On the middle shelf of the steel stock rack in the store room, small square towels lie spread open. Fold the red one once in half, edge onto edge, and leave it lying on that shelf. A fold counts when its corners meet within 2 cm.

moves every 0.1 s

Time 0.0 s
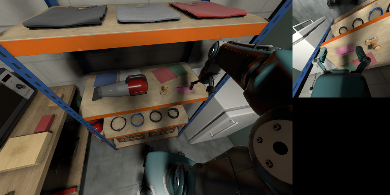C552 R570595337500600499402500521070

R501499499
B497497506
R500498499 B488489521
B478480538
B472473550
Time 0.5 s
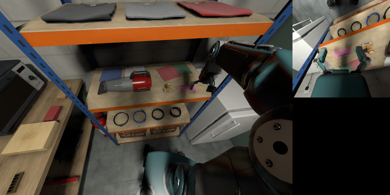C552 R566596337500600499402500520070

B471472552
B476476544
B485485529
hold
hold
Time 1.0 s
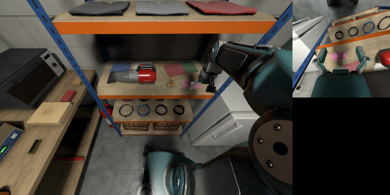C552 R570596335500600499402500521070

hold
hold
hold
hold
R501509506501496500460 B500500500
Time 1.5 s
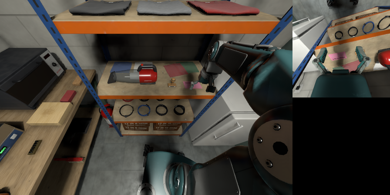C552 R568597336500600499402500520070

R501519515501491500460
R500527522500486500460
R501530527500484500466
R503529531500483500500
R505524534501483500500
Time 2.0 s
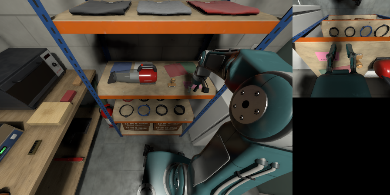C552 R568611349500600499400500496025

R507517537501483500500
R509511539501482500500
R509508541501482500500
R508507543500483500500
R504505543500483500500
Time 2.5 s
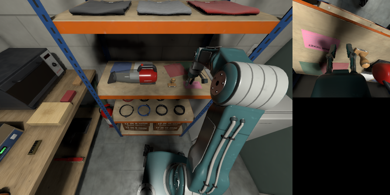C552 R572619374500600499408499461026

R498504541501483500500
R489502539501483500500
R481502537501483499500
R473501533501483499500
R470501531501483500500
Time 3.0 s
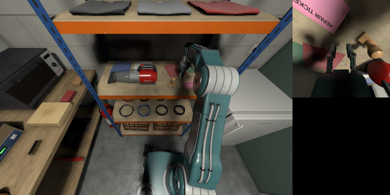C552 R563621394500600500426500433026

R469501531501482500500
R471502531500483500500
R478501528500486500500
R486501523501489501500
R494500514501493501500
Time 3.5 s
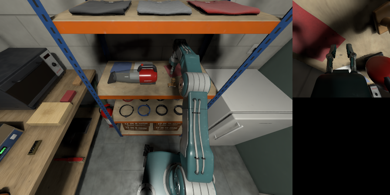C552 R554621410500600500446500416026

R498499505
R500498501500499500500
hold
hold
hold
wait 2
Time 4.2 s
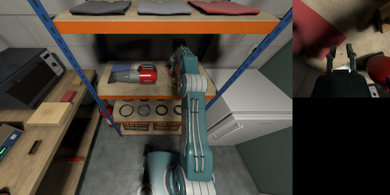C552 R553621411500600500448500415026

R501497498
R501496497
hold
hold
hold
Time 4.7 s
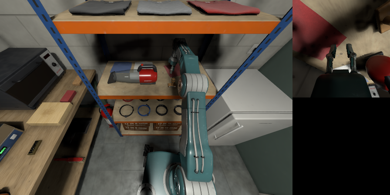C552 R551622410500600500448500415026

R502504497500499500500
R504516492500497500500
R504522490500496500500
R503517493
R501509497
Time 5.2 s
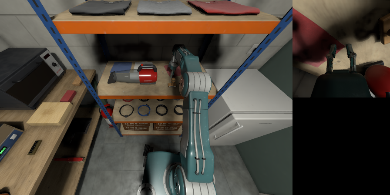C552 R552631408500600500451500413026

R501504499
R501502499
R501502499
R500502499
R500502498
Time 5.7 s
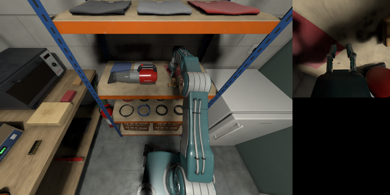C552 R552632408500600500451500413026

hold
hold
R501502499500500500474
hold
hold
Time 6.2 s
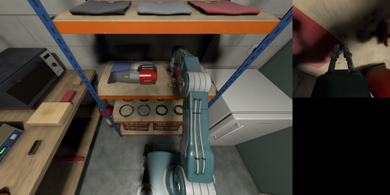C552 R552632408501600501451501413009

R500503498499500501500
R500502498
hold
hold
R502492503500501500500
R505483508501501500500
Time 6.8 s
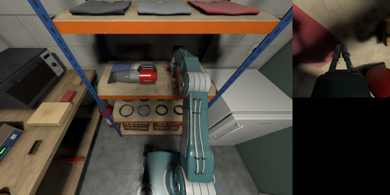C552 R552631409500600500451500413001

R512476514506502500500
R518475518511503499500
R524478520513503499500
R528483519514503499500
R532487516514504498500
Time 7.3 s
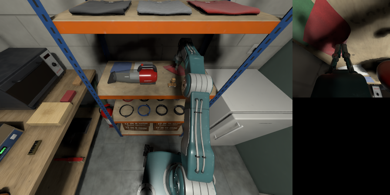C552 R565618419502598518447516417001

R535489512512505498500
R537495507509505498500
R536501501505505499500
R529509491498505501500
R521517483492504502500
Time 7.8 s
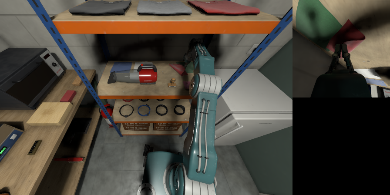C552 R579620422506595530441528425001

R511519482490502502500
R503516486491502502500
R500510491494501501500
R500505495497501501500
hold
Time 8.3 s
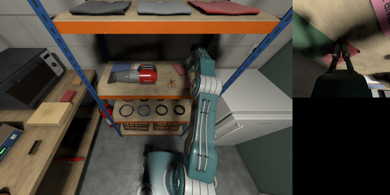C552 R583629415504599516437515424001

hold
hold
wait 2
R499498499
hold
hold
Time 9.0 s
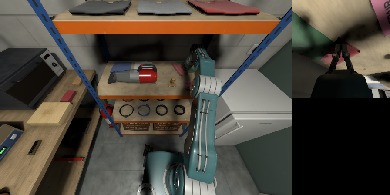C552 R582629415504599516437514424001

hold
R500499498500500500520
hold
hold
R501498499
hold
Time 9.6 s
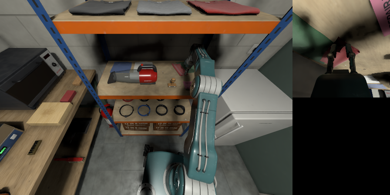C552 R582629415504599515437514424022

hold
R500492498
R500482495500499500500
R499476487496499501500
R495479475490500502500
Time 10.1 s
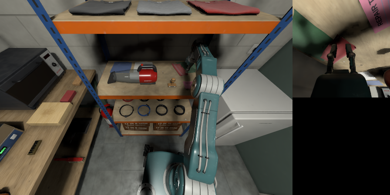C552 R582623413503599513437512423022

R491485465489500503500
R488491458491500502500
R488493453495500501500
R488494452
R489494451
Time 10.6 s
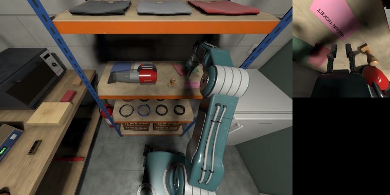C552 R575618388500600501437501422022

R490494451
R492493451499500500500
R495492450
R498491450
R500490451
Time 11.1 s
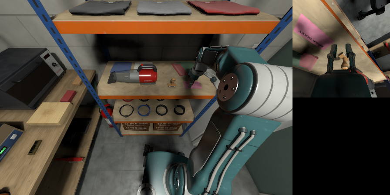C552 R572614362500600500437501422022

R502491455
R503492462
R502494473
hold
R501498497
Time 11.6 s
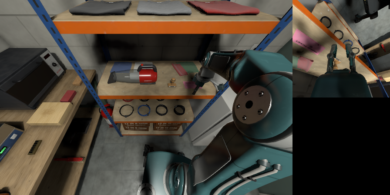C552 R573612348500600500437500422022

hold
hold
hold
hold
hold
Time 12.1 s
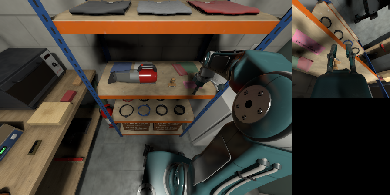C552 R573612348500600500437500422022

hold
hold
hold
hold
hold
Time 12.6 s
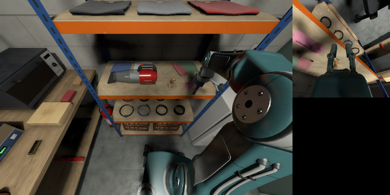C552 R573612348500600500437500422022

done
